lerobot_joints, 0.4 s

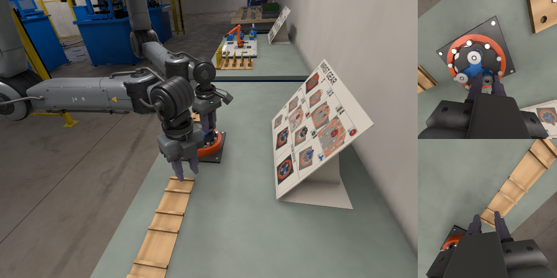R joints -19 5 -10 112 33 -93 23, 310 -248 119, 0 0 -100, -71 -70 0, 32. L joints -2 -4 -46 87 63 -85 126, 316 18 81, 1 0 -100, 60 80 0, 24. Torso joints 681. Base. Camera 467 -615 506, -19 78 -59, 98 18 -7
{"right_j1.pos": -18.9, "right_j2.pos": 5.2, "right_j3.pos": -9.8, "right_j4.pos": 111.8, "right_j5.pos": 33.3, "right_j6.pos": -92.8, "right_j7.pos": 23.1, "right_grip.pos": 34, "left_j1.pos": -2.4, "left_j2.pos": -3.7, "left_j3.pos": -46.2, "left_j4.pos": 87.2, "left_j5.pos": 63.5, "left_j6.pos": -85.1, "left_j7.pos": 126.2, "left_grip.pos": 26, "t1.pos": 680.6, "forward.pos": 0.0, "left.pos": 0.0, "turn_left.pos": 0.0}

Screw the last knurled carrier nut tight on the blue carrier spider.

{"right_j1.pos": -18.9, "right_j2.pos": 5.3, "right_j3.pos": -9.8, "right_j4.pos": 111.8, "right_j5.pos": 33.3, "right_j6.pos": -92.9, "right_j7.pos": 23.1, "right_grip.pos": 34, "left_j1.pos": -3.1, "left_j2.pos": -0.8, "left_j3.pos": -46.0, "left_j4.pos": 89.7, "left_j5.pos": 49.1, "left_j6.pos": -86.3, "left_j7.pos": 109.3, "left_grip.pos": 1, "t1.pos": 680.4, "forward.pos": 0.1, "left.pos": -0.1, "turn_left.pos": 0.0}
